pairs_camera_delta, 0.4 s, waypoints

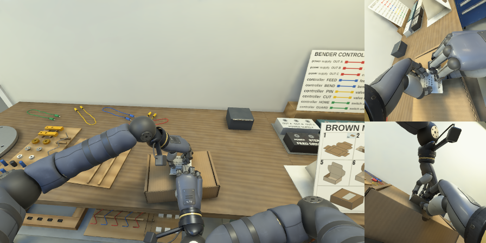R -3 178 561, -7 -9 99, -2 -100 -9, 0, tips 17 39 123, 22 53 126, 5 53 124, -13 50 122, -28 51 109. L -10 154 602, -2 76 64, -92 24 -31, 30, tips 14 -24 125, 21 -68 125, 4 -69 125, -12 -70 122, -27 -72 109. Base. Camera 1457, 0 -79 -61

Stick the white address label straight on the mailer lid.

R: position x=+1 y=-3 z=-6 rotation rx=+0.0 ry=-0.1 rz=+0.2 grip=+21 thumb thumb_x=-2 thumb_y=-12 thumb_z=+0 index index_x=-1 index_y=+11 index_z=+0 middle middle_x=+0 middle_y=+10 middle_z=+1 ring ring_x=+1 ring_y=+11 ring_z=+0 little little_x=+0 little_y=+14 little_z=+0 | L: position x=-1 y=+6 z=+4 rotation rx=-0.3 ry=-0.2 rz=+0.2 grip=+1 thumb thumb_x=+2 thumb_y=-2 thumb_z=+0 index index_x=+1 index_y=-4 index_z=+1 middle middle_x=+0 middle_y=+0 middle_z=+0 little little_x=+0 little_y=+0 little_z=+0 | base forward=+0 left=+0 turn_left=+0.0
